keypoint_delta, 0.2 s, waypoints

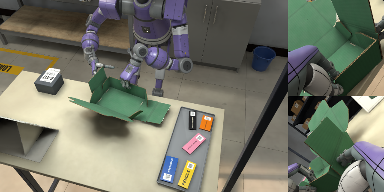R -233 1049 1132, 91 10 -41, -42 7 -91, 96, tips 15 -12 123, 21 107 124, 4 107 125, -13 107 121. L -119 1059 1045, -4 100 -3, 63 5 77, 0, tips 16 -40 124, 22 -53 125, 4 -51 125, -12 -47 121. Base. Camera 1916, -1 74 67, 100 2 0

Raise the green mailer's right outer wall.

R500500500501500500502500500t500500500i500498501m500500500r500500500 L494500491508499513507501513t498472486i496521490m500503498r500502499 B500500500
